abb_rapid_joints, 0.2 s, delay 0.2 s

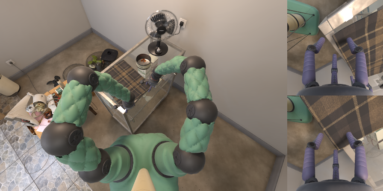R joints 1 50 23 78 -21 26 64, 589 -99 5, 8 18 -98, 73 66 18, 68. L joints -11 26 53 94 -80 29 40, 411 93 6, 12 13 -98, 73 66 18, 67. Torso joints 442. Camera 39 -2 925, 46 -3 -89, -7 -100 0
T_ROB_R: MoveAbsJ [1.4,49.9,22.9,77.7,-21.3,26.1,64.1], vmax, fine, tool0;
T_ROB_R: g_MoveTo 67.8;
T_ROB_L: MoveAbsJ [-10.9,26.0,52.9,93.7,-80.3,28.8,40.4], vmax, fine, tool0;
T_ROB_L: g_MoveTo 67.4;
Set_torso [442.3];

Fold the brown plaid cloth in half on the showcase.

T_ROB_R: MoveAbsJ [9.6,47.0,26.7,80.9,25.9,17.1,9.0], vmax, fine, tool0;
T_ROB_R: g_MoveTo 63.3;
T_ROB_L: MoveAbsJ [-20.9,24.2,68.3,86.1,-95.3,42.4,67.0], vmax, fine, tool0;
T_ROB_L: g_MoveTo 65.6;
Set_torso [440.6];
